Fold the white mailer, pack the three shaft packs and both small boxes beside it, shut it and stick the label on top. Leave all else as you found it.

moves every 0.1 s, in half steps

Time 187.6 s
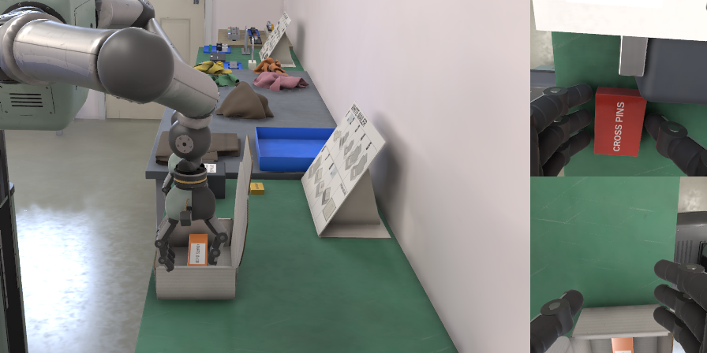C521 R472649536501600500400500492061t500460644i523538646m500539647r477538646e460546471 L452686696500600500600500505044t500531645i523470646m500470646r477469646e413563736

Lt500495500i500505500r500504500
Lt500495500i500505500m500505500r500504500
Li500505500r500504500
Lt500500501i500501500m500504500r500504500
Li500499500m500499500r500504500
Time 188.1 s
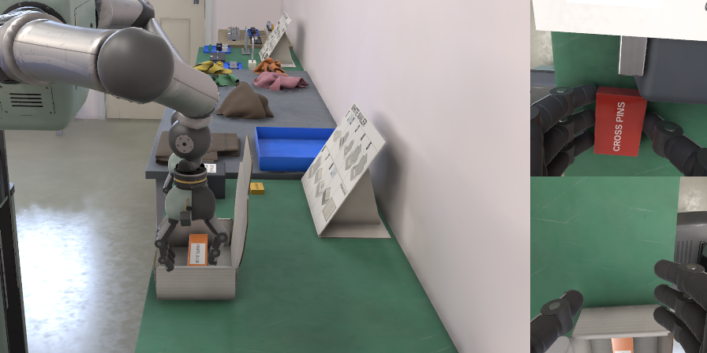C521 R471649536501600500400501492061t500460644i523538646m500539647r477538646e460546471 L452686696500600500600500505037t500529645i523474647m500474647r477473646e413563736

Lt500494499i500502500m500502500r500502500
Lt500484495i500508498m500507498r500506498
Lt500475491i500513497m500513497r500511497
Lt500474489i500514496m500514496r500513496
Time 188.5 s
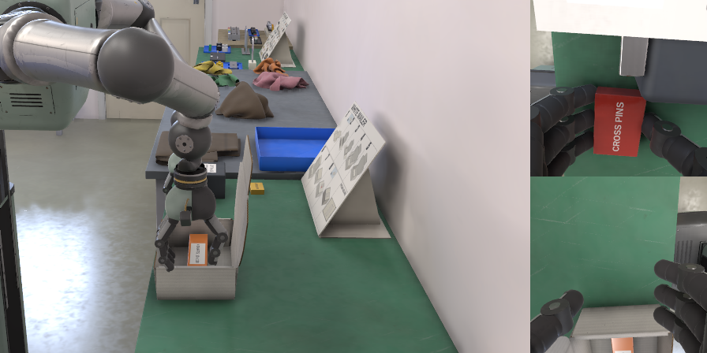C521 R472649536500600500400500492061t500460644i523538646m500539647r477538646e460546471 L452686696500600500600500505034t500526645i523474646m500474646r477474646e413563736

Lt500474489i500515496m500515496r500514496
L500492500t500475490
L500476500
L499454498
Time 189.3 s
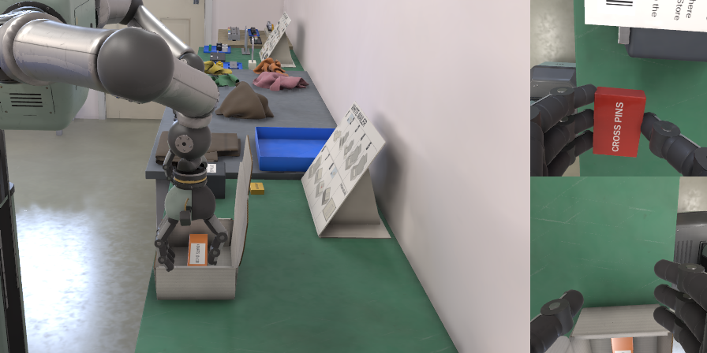C521 R471649536501600500400501492061t500460644i523538646m500539647r477538646e460546471 L452666695501600500600499505034t500526644i523474646m500474646r477474646e404558738

L509446451
L514466428
L520480404e602498477
L522490392e624498463
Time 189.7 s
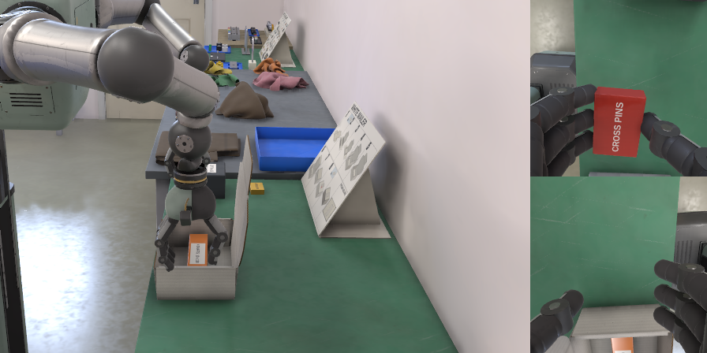C521 R472649536501600500400500492061t500460644i523538646m500539647r477538646e460546471 L456660678501600500600499505034t500526644i523474646m500474646r477474646e417557735

L522492387
L520494388498498501500
L522494387
L521494390e615502410
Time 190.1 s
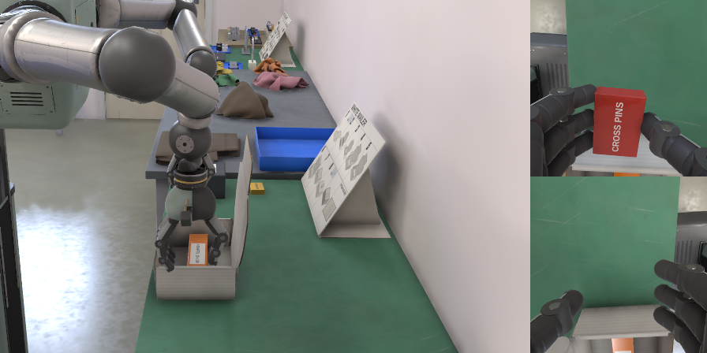C521 R472649536500600500400500492061t500460644i523538646m500539647r477538646e460545471 L460659653500600500600500506034t500526644i523474646m500474646r477474646e444559722

L522494387e614484397
L522492389e600482391
L522492389500498500500e583492391
L520492392e571484385
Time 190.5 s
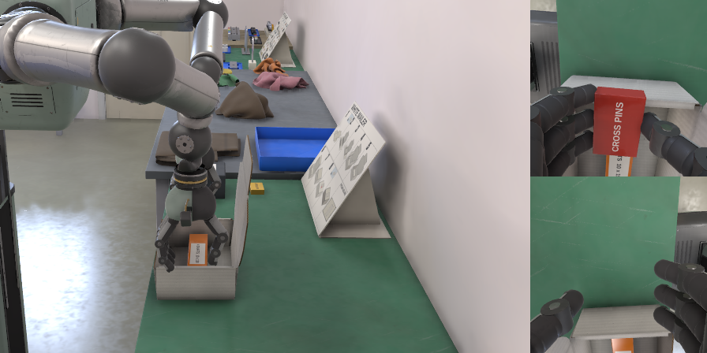C521 R472649536501600500400501492061t500460644i523538646m500539647r477538646e460546471 L466658628500600500600500506034t500526644i523474646m500474646r477474646e466557698

L518494398e557482390
L516496418
L511496441
L506496469
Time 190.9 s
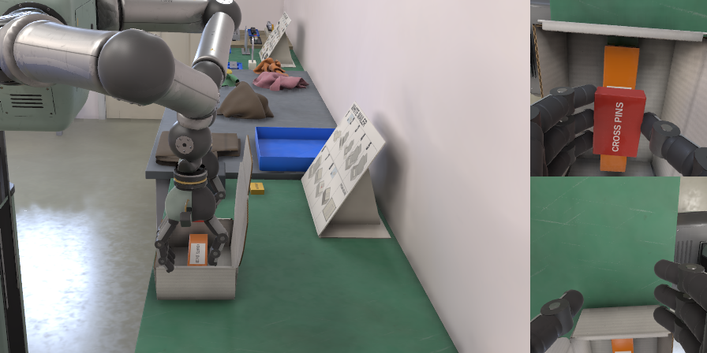C521 R472649536500600500400500492061t500460644i523538646m500539647r477538646e460546471 L469657612500600500600500507034t500526644i523474646m500474646r477474646e475555679

L500498491
hold
hold
hold
hold
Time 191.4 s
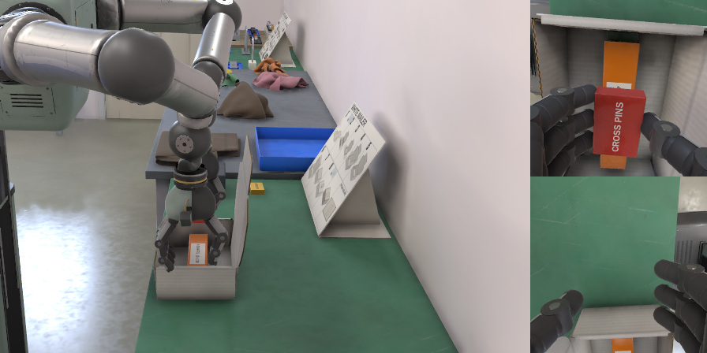C521 R472649536501600500400501492061t500460644i523538646m500539647r477538646e460546471 L469657612500600500600500506034t500526644i523474646m500474646r477474646e475555677

L498516501
L497536499
L497554499
L500564500
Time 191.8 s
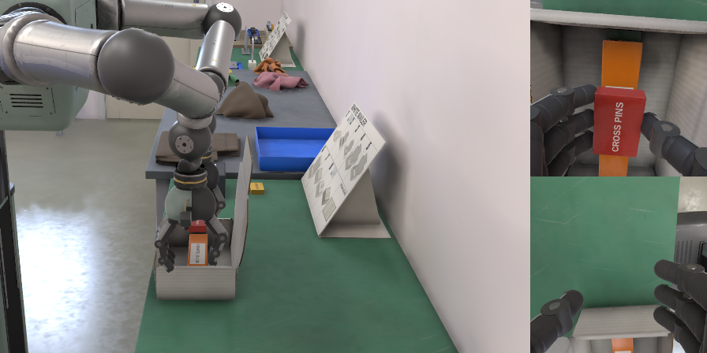C521 R472649536500600500400500492061t500460644i523538646m500539647r477538646e460546471 L469664611500600500600500507034t500526644i523474646m500474646r477474646e475560676

L500554500
L498538501
L497522499
L497512502
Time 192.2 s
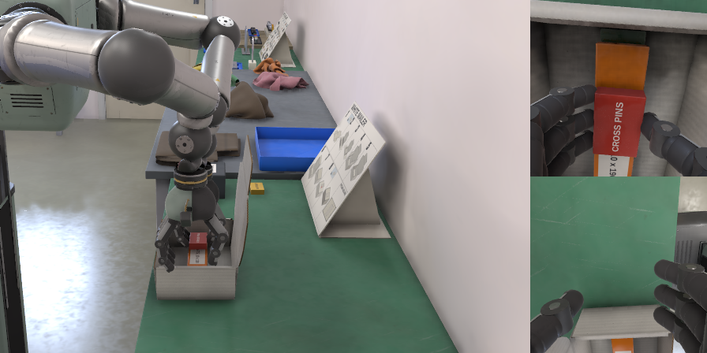C521 R472649536500600500400500492061t500460644i523538646m500539647r477538646e460546471 L469674611500600500600500507034t500526644i523474646m500474646r477474646e475567675

L497506502
hold
hold
Lt500481494i500512497m500512497r500511497
Lt500494498i500504499m500504499r500504499
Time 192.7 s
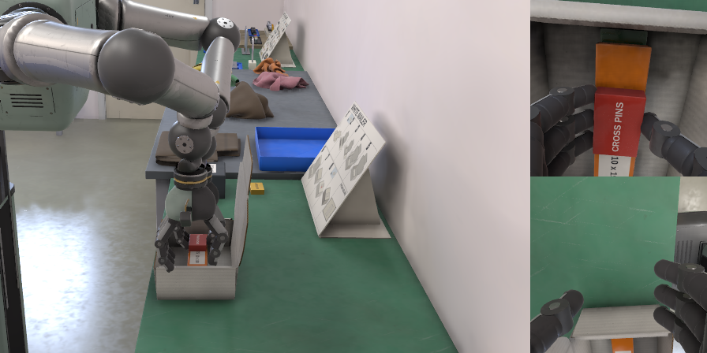C521 R472649536500600500400500492061t500460644i523538646m500539647r477538646e460546471 L469675611500600500600500506034t500526644i523474646m500474646r477474646e475567675

Lt500501500i500499500m500499500r500499500
hold
Li500499500m500499500r500499500
Lt500500499i500499500m500499500r500499500
Lt500502500i500497500m500497500r500497500
Lt500508500i500493500m500493500r500492500
Lt500512500i500490500m500490500r500490500
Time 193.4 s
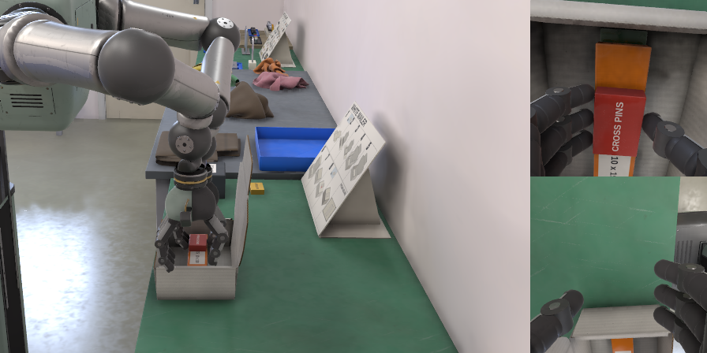C521 R472649536500600500400500492061t500460644i523538646m500539647r477538646e460546471 L469675611500600500600500506042t500530644i523470647m500470646r477470646e475567675

Lt500512500i500490500m500490500r500490500
Lr500494500
Lm500497500
hold
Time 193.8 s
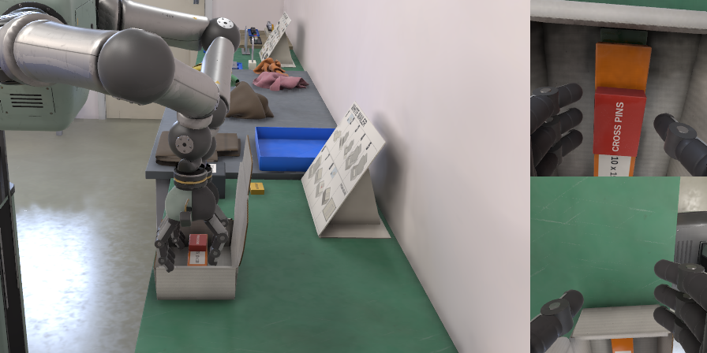C521 R472649536500600500400500492061t500460644i523538646m500539647r477538646e460546471 L469675611500600500600500506062t500541644i523461646m500461646r477461646e475567675

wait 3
L498496501
L498484501
L499468503e503474501
L497442506e502458508
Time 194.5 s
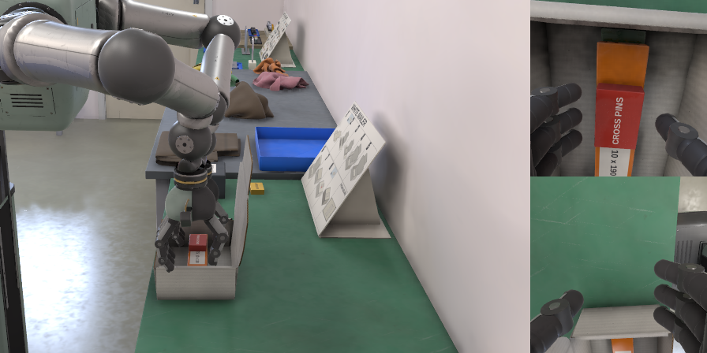C521 R472649536500600500400500492061t500460644i523538646m500539647r477538646e460546471 L469671611500600500600500506063t500541644i523460646m500461646r477460646e475565675

L495424512e500446516
L491430537
L487446567500498500500
L482462599
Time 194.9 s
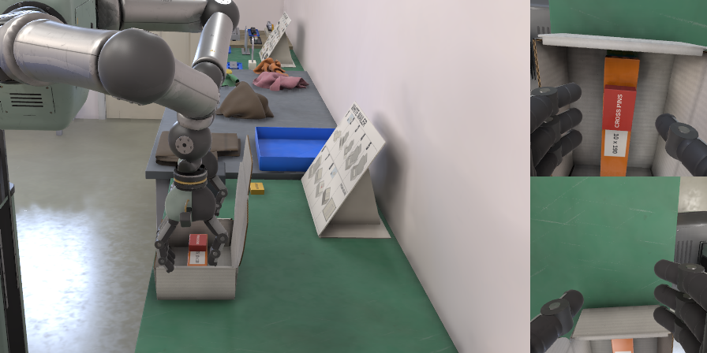C521 R472649536500600500400500492061t500460644i523538646m500539647r477538646e460546471 L468657619500600500600500507063t500541644i523460646m500461646r477460646e473554685

L478478620
L475484627
L476486626
L484486623e397482606
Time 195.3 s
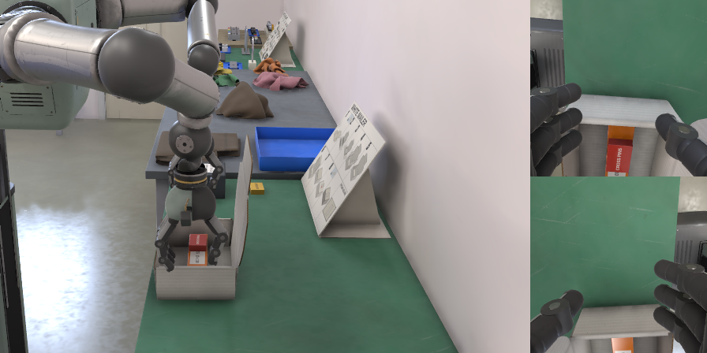C521 R472649536500600500400500492061t500460644i523538646m500539647r477538646e460546471 L464653646500600499600500507063t500541644i523460646m500461646r477460646e455550711

L494490620500498500500e391486591
L510494620e394494573
L524498620503498501500
L540502617
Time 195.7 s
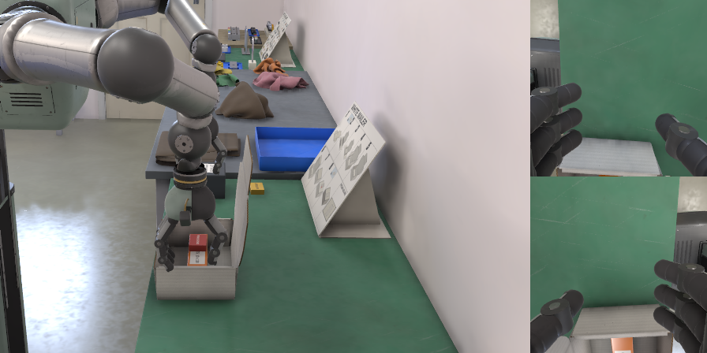C521 R471649536501600500400501492061t500460644i523538646m500539647r477538646e460546471 L466652672500600500600500508063t500541644i523460646m500461646r477460646e432549729

L553506615
L560506611
L560508611502498499500
L561508613e498498501
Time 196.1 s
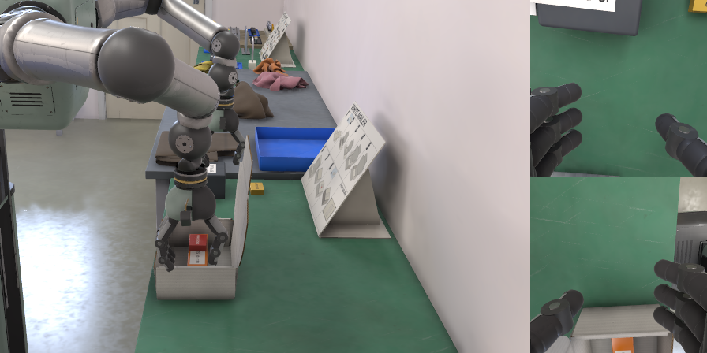C521 R472649536501600500400501492061t500460644i523538646m500539647r477538646e460546471 L478653697500600500600500509063t500541644i523460646m500461646r477460646e423550733

L560508611e513494495
L562506610e525494491
L559506609
L558506607502498499500
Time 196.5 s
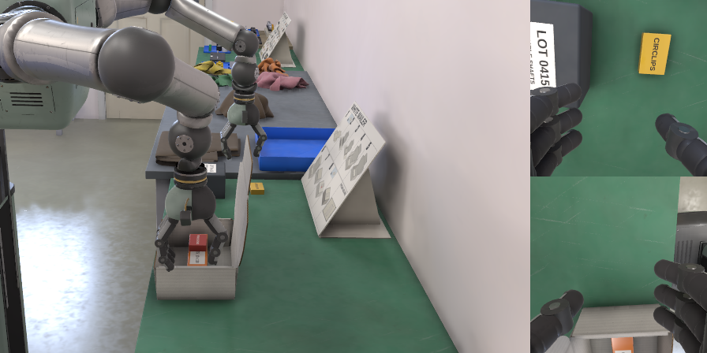C521 R472649536501600500400501492061t500460644i523538646m500539647r477538646e460546471 L492655721500600500600500510063t500541644i523460646m500461646r477460646e428549731

L551506600
L539502574
L526500547e531516485
L511500519
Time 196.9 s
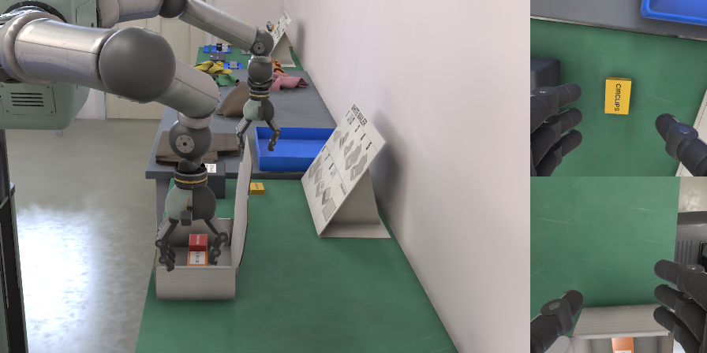C521 R472649536501600500400500492061t500460644i523538646m500539647r477538646e460546471 L502657738500600500599500510063t500541644i523460646m500461646r477460646e436551727

hold
hold
hold
L497498499
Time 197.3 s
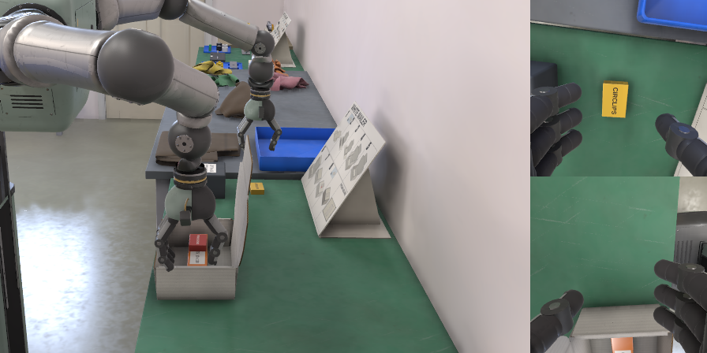C521 R471649536501600500400500492061t500460644i523538646m500539647r477538646e460546471 L502657739500600500599500510063t500541644i523460646m500461646r477460646e436552727

hold
L498502497
L497512490
L498530480
L499552473
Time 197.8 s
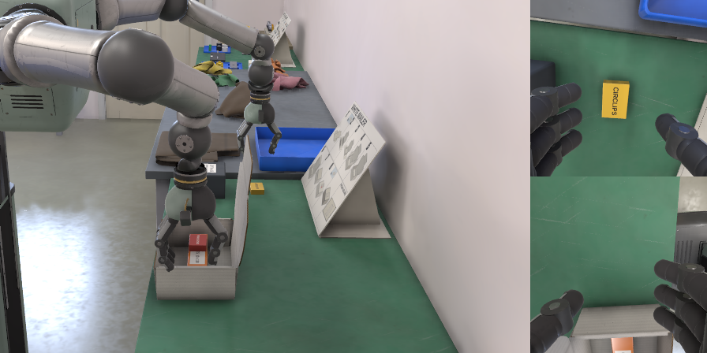C521 R471649536501600500400501492061t500460644i523538646m500539647r477538646e460546471 L502660737500600500599500511063t500541644i523460646m500461646r477460646e437554726

L499566469500498500500
L499568469
L498562476
L498552488
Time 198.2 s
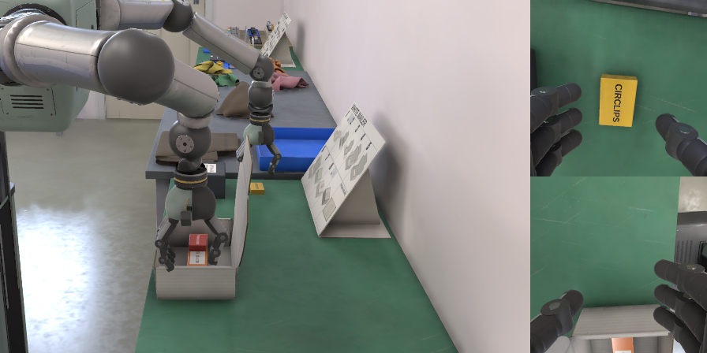C521 R472649536500600500400500492061t500460644i523538646m500539647r477538646e460546471 L502675731499600500599501511063t500541644i523460646m500461646r477460646e441561724

L499544494
L498538497
L497532499
L499522498
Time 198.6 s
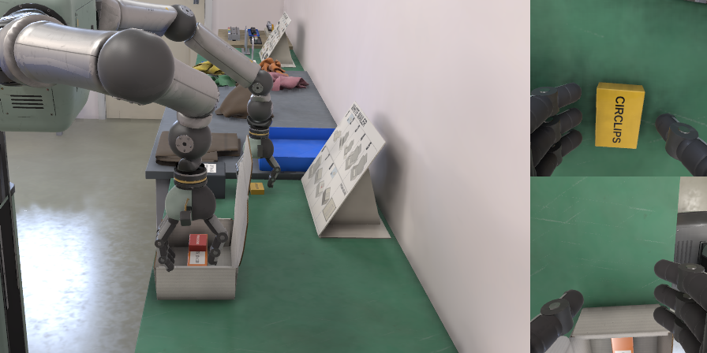C521 R472649536501600500400501492061t500460644i523538646m500539647r477538646e460546471 L502684730500600500599500511063t500541644i523460646m500461646r477460646e443566721

L499508498
L497500499
hold
hold
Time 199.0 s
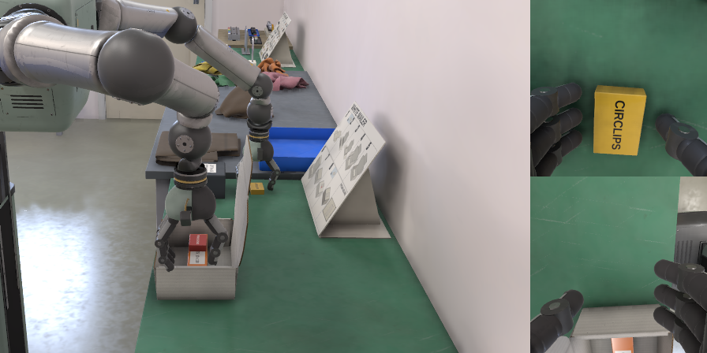C521 R472649536500600500400500492061t500460644i523538646m500539647r477538646e460546471 L502686730500600500599500511063t500541644i523460646m500461646r477460646e443567721

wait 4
L499496498
hold
L499498498
hold
Lt500498500i500502500m500502500r500502500
Lt500495500i500505500m500505500r500505500
hold
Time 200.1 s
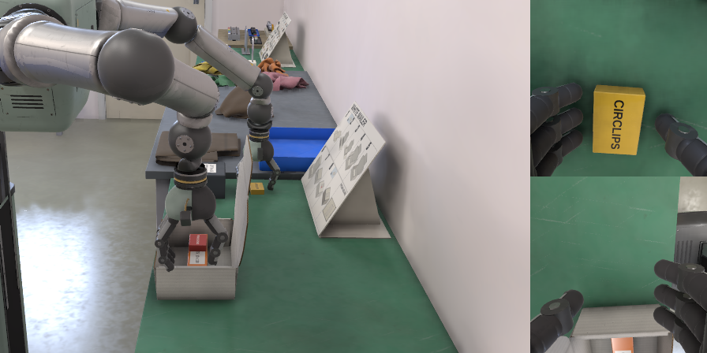C521 R472649536500600500400500492061t500460644i523538646m500539647r477538646e460546471 L502686730500600500599500511060t500540644i523462646m500462646r477462646e444567721

Lt500495500i500505500m500505500r500505500
Lt500495500i500505500m500505500r500505500
Lt500495500i500505500m500505500r500505500
Li500505500m500505500r500505500
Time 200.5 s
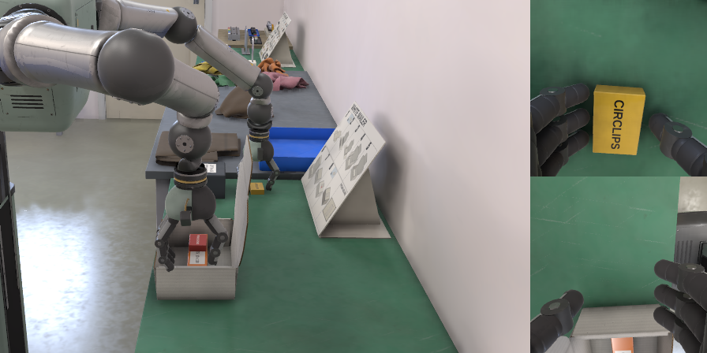C521 R472649536500600500400500492061t500460644i523538646m500539647r477538646e460546471 L502686730500600500599500511049t500535644i523467647m500468647r477468646e444567721

Lt500496500i500505500m500505500r500505500
Lt500496500i500505500m500505500r500505500
Lt500496500i500505500m500505500r500505500
Lt500496500i500505500m500505500r500505500
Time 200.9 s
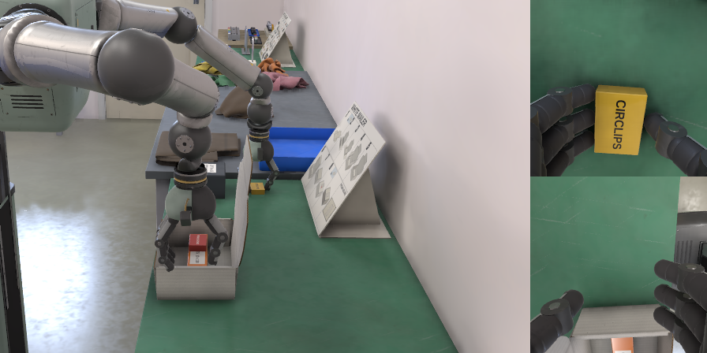C521 R472649536500600500400500492061t500460644i523538646m500539647r477538646e460546471 L502686730500600500599500511040t500531644i523473647m500473647r477473646e444567721

Lt500496500i500505500m500505500r500504500
Lt500501500i500505500m500501500r500505500
Lt500495499i500502499m500502499r500502499
Lt500485496i500506498m500507498r500506498
Lt500474491i500511496m500512496r500510496
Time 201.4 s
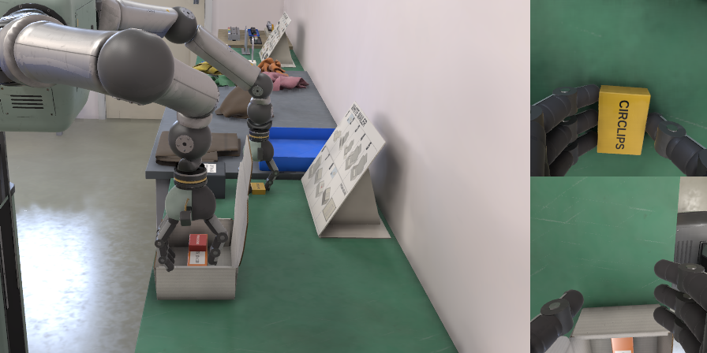C521 R472649536500600500400500492061t500460644i523538646m500539647r477538646e460546471 L502686730500600500599500511036t500530645i523476646m500476646r477476646e444567721

Lt500473490i500513496m500513496r500512496
Li500514496m500515496r500514496
hold
hold
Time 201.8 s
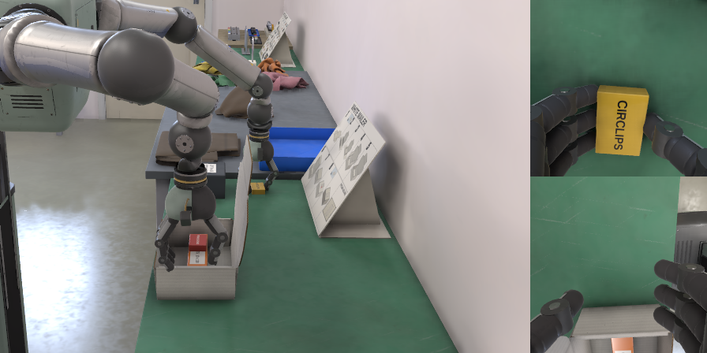C521 R472649536500600500400500492061t500460644i523538646m500539647r477538646e460546471 L502686730500600500599500511034t500528644i523476646m500476646r477476646e444567721

L497480499
L497462499
L497440499
L498424497
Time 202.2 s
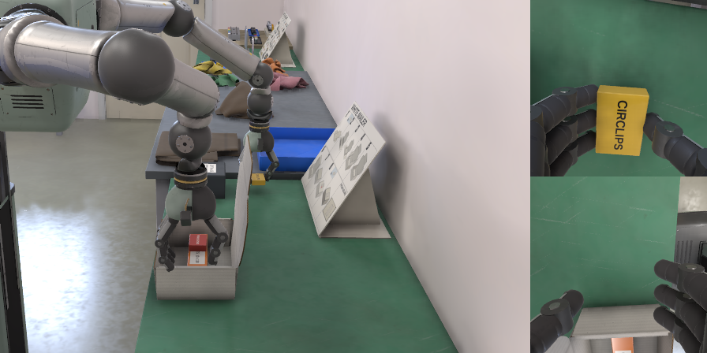C521 R472649536500600500400500492061t500460644i523538646m500539647r477538646e460546471 L502676730500600500599500511034t500528644i523476646m500476646r477476646e441563723

L495420491
L488424484e478460514
L477438463e475466516
L467456441e472478516
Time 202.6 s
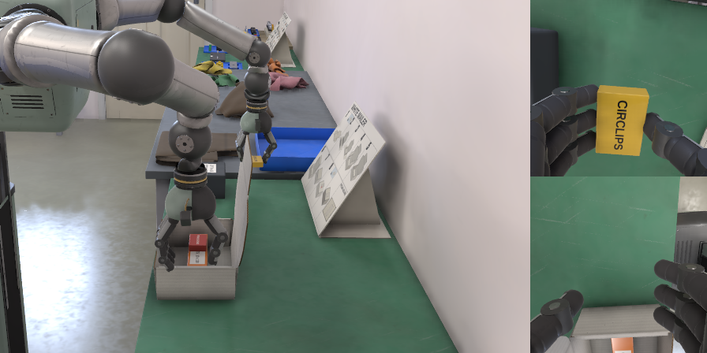C521 R472649536500600500400500492061t500460644i523538646m500539647r477538646e460546471 L499662725500600500599500511034t500528644i523476646m500476646r477476646e435554728

L455474420e472490516
L445486407498502501500e475494512
L441492398e482498508
L441494395e491500505
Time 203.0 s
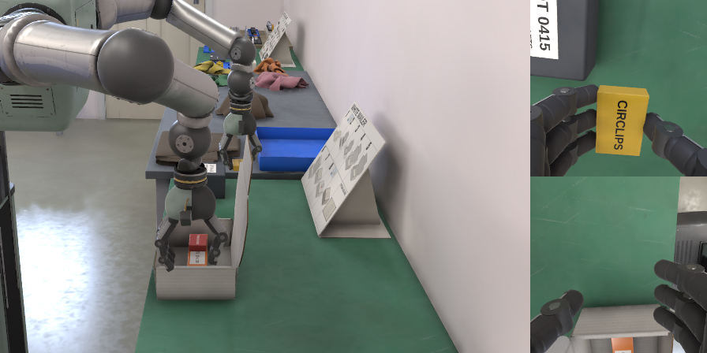C521 R471649536501600500400500492061t500460644i523538646m500539647r477538646e460546471 L487659704500600500599500510034t500528644i523476646m500476646r477476646e428553731

L442494397e502500499
L441492395500502500500
L442492397
L441494398
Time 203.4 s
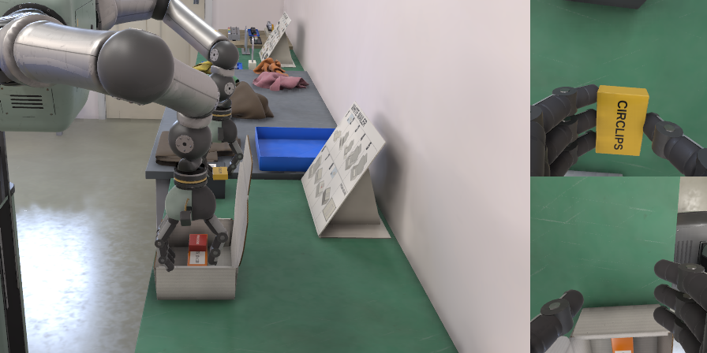C521 R472649536500600500400500492061t500460644i523538646m500539647r477538646e460546471 L475658682501600501600499510034t500528644i523476646m500476646r477476646e429553730

L445494398
L451494397498502501500e562500468
L464494394e579498453
L476496392e588502437
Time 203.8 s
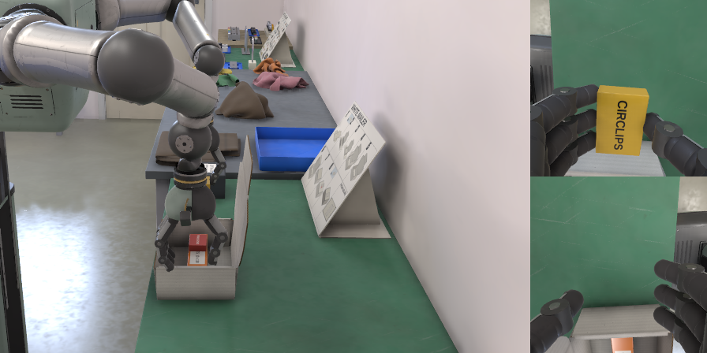C521 R471649536500600500400500492061t500460644i523538646m500539647r477538646e460546471 L466657660501600500600499509034t500528644i523476646m500476646r477476646e442553723

L488498388
L499498388
L507498386500502500500
L511498384
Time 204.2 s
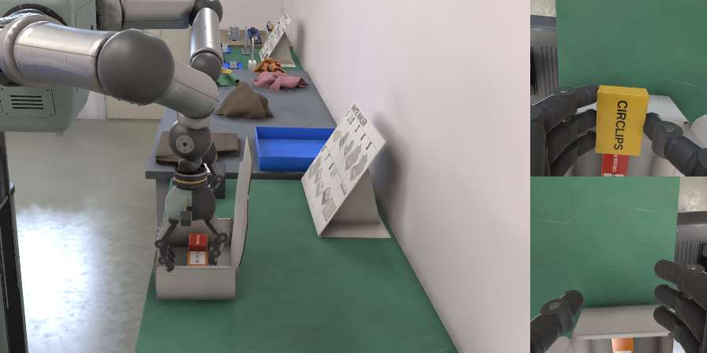C521 R472649536500600500400500492061t500460644i523538646m500539647r477538646e460546471 L466657635500600501600500508034t500528644i523476646m500476646r477476646e462555704

L511498384e572494384
L512498386e562480378
L512498386e549486379
L510500387497502499500e536500388
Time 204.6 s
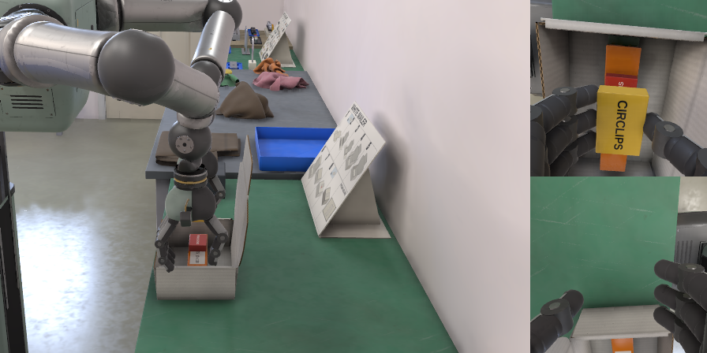C521 R472649536501600500400501492061t500460644i523538646m500539647r477538646e460546471 L468657609500600501600500508034t500528644i523476646m500476646r477476646e475553677

L509500389e525508394
L510498400e517510403
L507496427e508508429
L504498454
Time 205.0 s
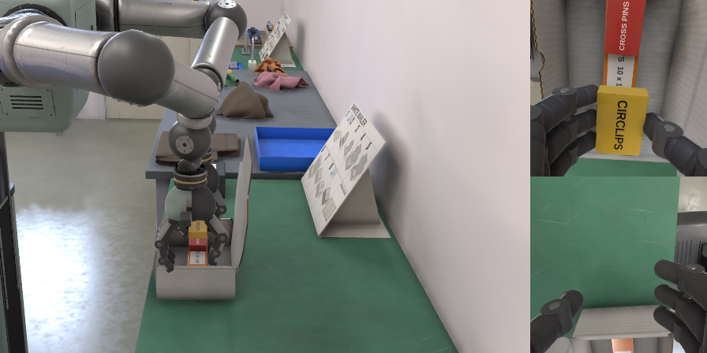C521 R472649536501600500400501492061t500460644i523538646m500539647r477538646e460546471 L470657590500600500600500507034t500528644i523476646m500476646r477476646e479555657

L501498481
hold
hold
hold
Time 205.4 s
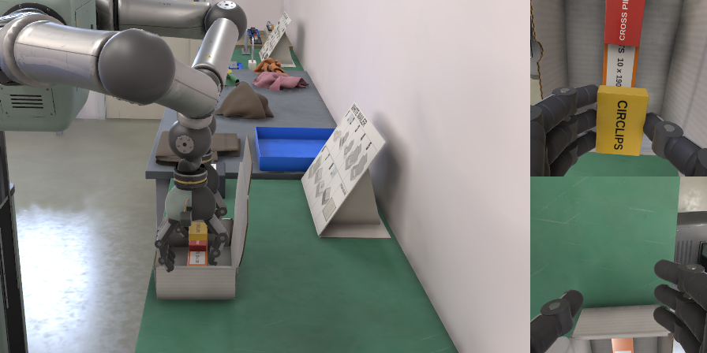C521 R472649536500600500400500492061t500460644i523538646m500539647r477538646e460546471 L470657588500600500600500507034t500528644i523476646m500476646r477476646e479555654

hold
hold
hold
L497500504
hold
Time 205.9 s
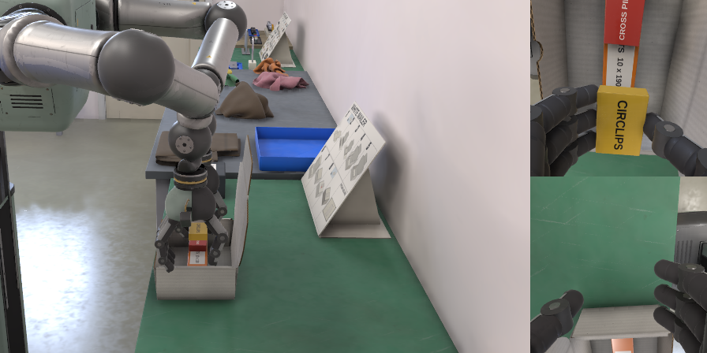C521 R472649536500600500400500492061t500460644i523538646m500539647r477538646e460546471 L471657588500600500600500507034t500528644i523476646m500476646r477476646e479555654

hold
hold
L499516503
L497536504
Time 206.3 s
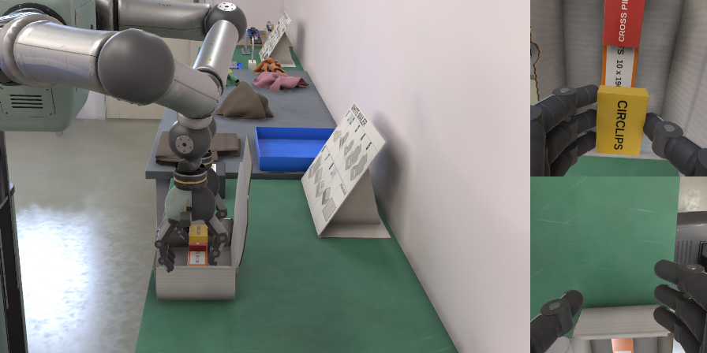C521 R471649536501600500400501492061t500460644i523538646m500539647r477538646e460546471 L471660589500600500600500507034t500528644i523476646m500476646r477476646e479556654

L497554504
L497562504
L497556504
L497538504
